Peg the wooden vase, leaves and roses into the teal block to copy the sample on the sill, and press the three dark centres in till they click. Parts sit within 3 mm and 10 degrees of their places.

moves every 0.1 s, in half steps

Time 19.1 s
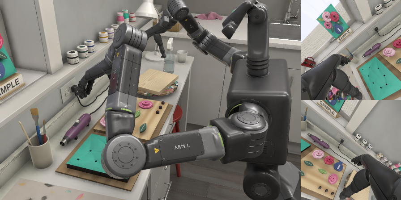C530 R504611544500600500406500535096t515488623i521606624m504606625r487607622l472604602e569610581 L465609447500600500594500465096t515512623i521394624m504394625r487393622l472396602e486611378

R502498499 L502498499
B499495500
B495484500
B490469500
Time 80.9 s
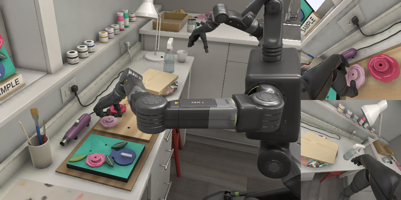C530 R567630615500600500435500576096t515488623i521606624m504606625r487607622l472604602e655610610 L458672510501600500600499494029t516484607i516422607m506457574r490460566l478461559e504616431

L502512499
L501514497
L501514497
L501512497
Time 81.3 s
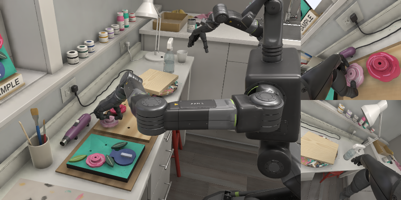C530 R567630615500600500435500576096t515488623i521606624m504606625r487607622l472604602e655610610 L458676510501600500600499494030t516484607i516422607m506457574r490460566l478461559e504618432

L501510497
L501506497
hold
L502498499
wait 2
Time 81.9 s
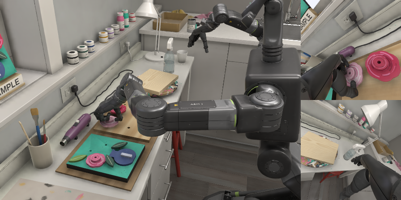C530 R567630615500600500435500576096t515488623i521606624m504606625r487607622l472604602e655610610 L458677510501600500600499494030t516484607i516422607m506457574r490460566l478461559e504619432

hold
Lt501495499i501505500
hold
Lt500495500i500505500
Lt500497500i500505500
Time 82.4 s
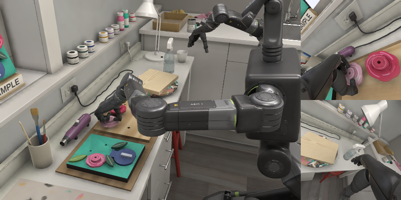C530 R567630615500600500435500576096t515488623i521606624m504606625r487607622l472604602e655610610 L458677510501600500600499494022t517479606i516427607m506457574r490460566l478461559e504619432

Lt500498500i500505500
Lt500498500i500505500
Li500505500
Lt500498500i500499500
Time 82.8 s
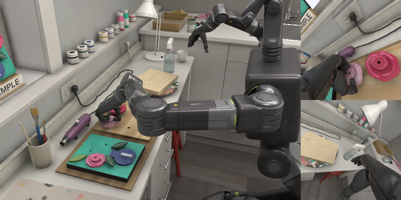C530 R567630615500600500435500576096t515488623i521606624m504606625r487607622l472604602e655610610 L458677510501600500600499494018t516478607i517432608m506457574r490460566l478461559e504619432

Lt500498499i500503499m500500499r500500499
Lt501494498i501506497m500500497r500500497l501500497
Lt501492497i502510496
L501496497m500500497r500500497
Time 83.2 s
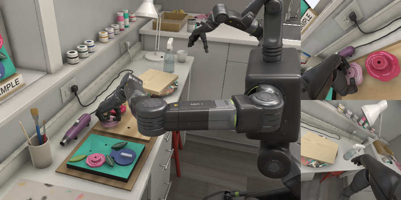C530 R567630615500600500435500576096t515488623i521606624m504606625r487607622l472604602e655610610 L458677510501600500600499494017t517476606i517432607m506457571r490460563l479461557e504619432

L501490497t501491498i502510497m500500497r500500497l501499498
L501482497m500500497l501499498
L500466496t500491497m500500497r500500497l500500498
L500450491i501510496m500500497l500500498
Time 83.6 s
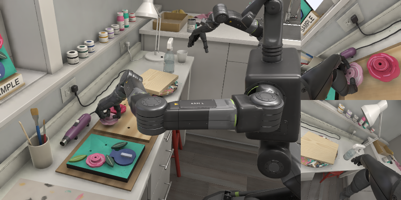C530 R567630615500600500435500576096t515488623i521606624m504606625r487607622l472604602e655610610 L458672510501600500600499494016t517476607i518432608m506457567r490460560l479460554e504618431

L494440474500508500500m500500497r500499497l500500498
L489442452500520500500e501468442
L482460429500528500500m500499497r500499498l500499498e505476418
L478476415502534499500e511490406
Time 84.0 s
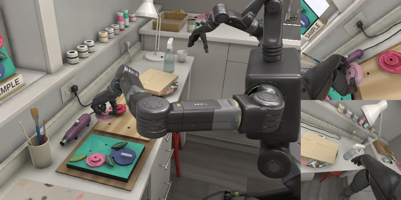C530 R567630615500600500435500576096t515488623i521606624m504606625r487607622l472604602e655610610 L456663501500600500598500482017t517476607i517432608m507456565r490459558l479460553e504612420

L478490411502538499500r500499498e517502406
L479494413500538500500e523504412
L480498415500538500500e524506420
L480500415500538500500e526506428
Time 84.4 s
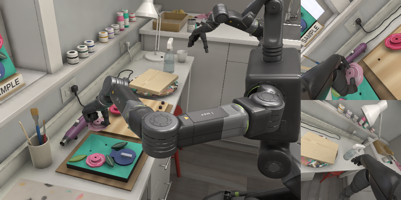C530 R567630615500600500435500576096t515488623i521606624m504606625r487607622l472604602e656610610 L451662481501600499588499453017t517476607i517432608m507456563r490458556l478459551e508613401

L476504412500538500500
L477508414500534500500
L481522427500528500500
L488530451500522500500
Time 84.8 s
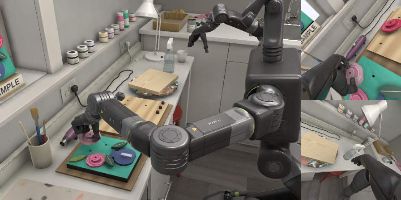C530 R567630615500600500435500576096t515488623i521606624m504606625r487607622l472604602e656610610 L446664466500600499576499435017t517476607i517432608m507456563r490458556l478459551e514615389

L494532474500512500500
L499526489
L502514499
hold
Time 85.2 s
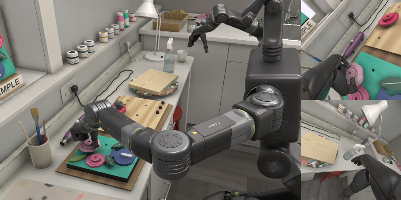C530 R567630615500600500435500576096t515488623i521606624m504606625r487607622l472604602e655610610 L445670463501600499573499431017t517476607i517432608m507456563r490458556l478459551e515618388

hold
hold
L502500499
hold
L502502499
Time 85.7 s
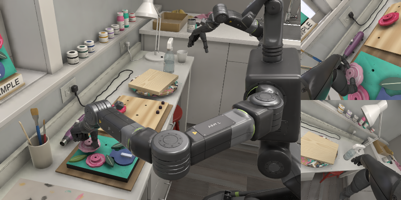C530 R567630615500600500435500576096t515488623i521606624m504606625r487607622l472604602e655610610 L445671463501600499573499432017t517476607i517432608m507456563r490458556l478459551e515618388

L502502499
L502504499
L502504499
L501504497
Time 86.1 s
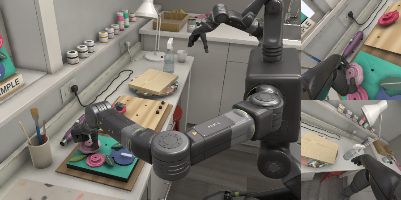C530 R567630615500600500435500576096t515488623i521606624m504606625r487607622l472604602e655610610 L446672463501600499573499432017t517476607i517432608m507456563r490458556l478459551e515619388

L501502497
L502500499
L502502499
L502506499
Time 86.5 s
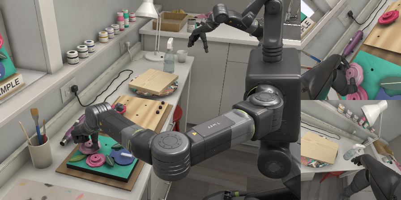C530 R567630615500600500435500576096t515488623i521606624m504606625r487607622l472604602e655610610 L446673463500600499573499432017t517476607i517432608m507456563r490458556l478459551e515619388

L502508499
L502506499
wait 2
L501498497m500499500r499499499l500499499
L501500497t500496498i501505498r500499500
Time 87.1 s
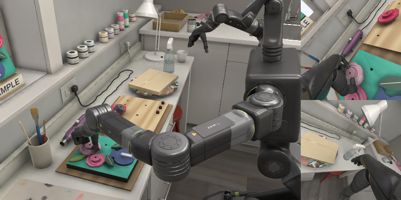C530 R567630615500600500435500576096t515488623i521606624m504606625r487607622l472604602e656610610 L446675463500600499573499432017t517476607i517432608m507455563r490458556l478459551e515620388

L502502499t500501500i500500501m500501500r500501500l500500501
L502502499i500499500m500501500r500501500l500501501
Lt500502500i500498500
Lt500503500i500498499
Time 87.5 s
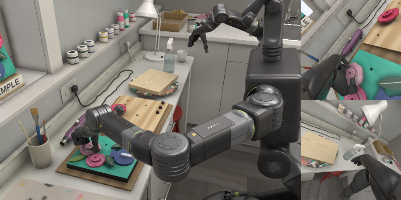C530 R567630615500600500435500576096t515488623i521606624m504606625r487607622l472604602e655610610 L446675463501600499573499432019t517477607i517431608m507456563r490458556l478459552e515620388

Lt499504500i499497499
L501494497t499508501i499491499m500500505r500501504l501501502
L502486499t499505500i499492500m500501507r500501503l501502503
L502472499m500501507r500501507l501501505
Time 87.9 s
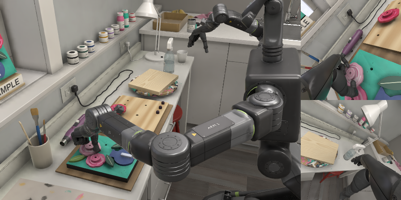C530 R567630615500600500435500576096t515488623i521606624m504606625r487607622l472604602e655610610 L446674463501600499573499432030t516484607i516423608m507457567r490459559l478460553e515620388

L502460504498498501500i500499500m500500506e495478504
L508452521500490500500r500500503l501501503
L514452544500482500500m500499503r500500502l500500502
L522468565500474500500r500500502l500500502
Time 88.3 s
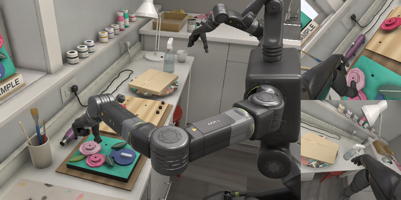C530 R567630615500600500435500576096t515488623i521606624m504606625r487607622l472604602e655610610 L447666467501600499578499437030t516484607i516422608m507456573r490460564l479461558e513615390

L524480579500466500500r500500502
L525490581500462500500
L524494579500462500500r500500501e473488570
L525498577500462500500e476488575
